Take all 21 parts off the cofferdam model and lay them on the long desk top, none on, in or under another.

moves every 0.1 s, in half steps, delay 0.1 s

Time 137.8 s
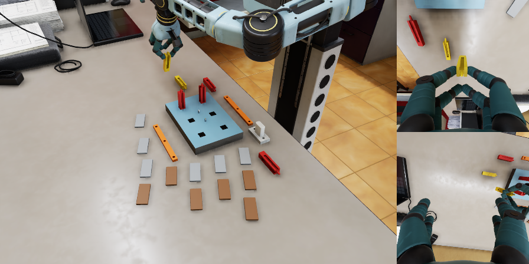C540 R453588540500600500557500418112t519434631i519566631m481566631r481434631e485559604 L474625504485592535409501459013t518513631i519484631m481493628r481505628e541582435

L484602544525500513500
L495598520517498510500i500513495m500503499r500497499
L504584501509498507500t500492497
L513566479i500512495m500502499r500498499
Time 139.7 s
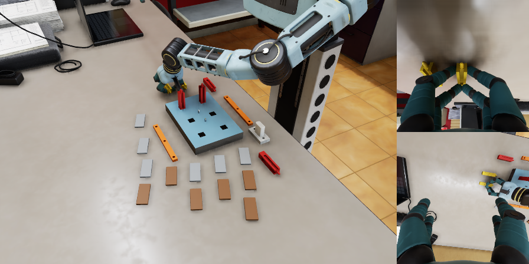C540 R453588540500600500557500418112t519434631i519566631m481566631r481434631e485559604 L474660506478584549409500458015t518513631i519482631m481491629r481506628e549601437

L504476499t500510500i500491500m500490502r500513502
L504458499t500508500i500494500m500489502r500514502
L507436495494500497500i500498500m500491502r500512502
L515422490487500494500m500494501
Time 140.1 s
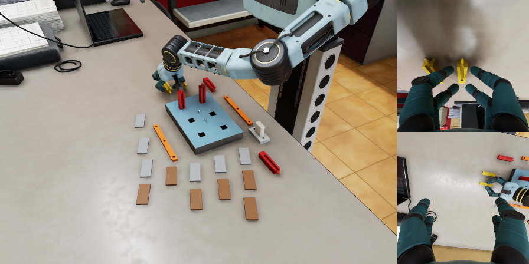C540 R453588540500600500557500418112t519434631i519566631m481566631r481434631e485559604 L474657506478584549409500458030t518522631i519475632m481483630r481515630e549600436

L531416478477500489500r500504501
L549420464470500486500
L563430452464500483500
L572442445462502481500m500499500
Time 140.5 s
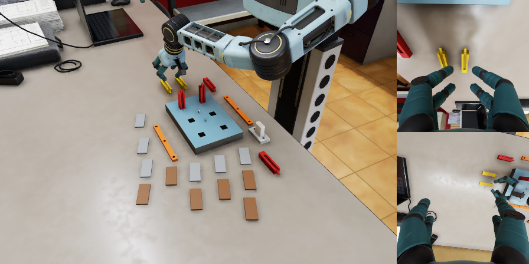C540 R453588540500600500557500418112t519434631i519566631m481566631r481434631e485559604 L478643502482590539409500458032t518524631i519476632m481478631r481522631e547592431

L578456439460502481500i500501500
L583470438460502481500
L578484439462500481500
L572496445466500482500
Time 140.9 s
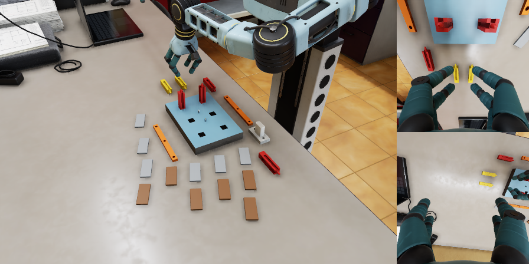C540 R453588540500600500557500418112t519434631i519566631m481566631r481434631e485559604 L491635492491598518409499459031t518524631i519476632m481477631r481523631e547583425

L558504455475500487500
L545506465483500490500
L529506479
hold
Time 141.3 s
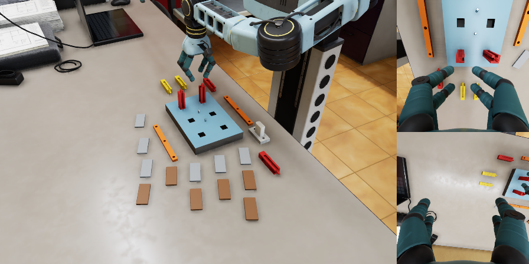C540 R453588540500600500557500418112t519434631i519566631m481566631r481434631e485559604 L502635483498600502409499458031t518524631i519477632m481477631r481523631e549580421

hold
hold
L502526500t500494500i500506500m500505501r500495500
L502548500t500489500m500510501
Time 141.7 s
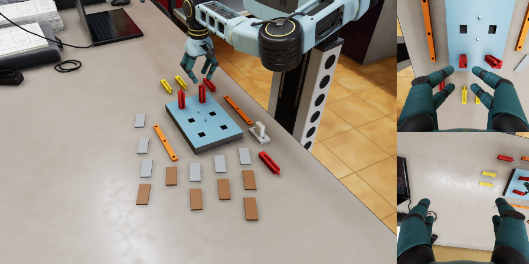C540 R453588540500600500557500418112t519434631i519566631m481566631r481434631e485559604 L503635482500600500409500458031t518524631i519477632m481477631r481523631e549580421

L502554498t500492500i500506499m500510500r500495500
L502538498t500495500i500506500m500506500r500495500
L504520499t500497500i500506500m500503500r500495500
L504508501t500499500i500501500m500502500r500499500
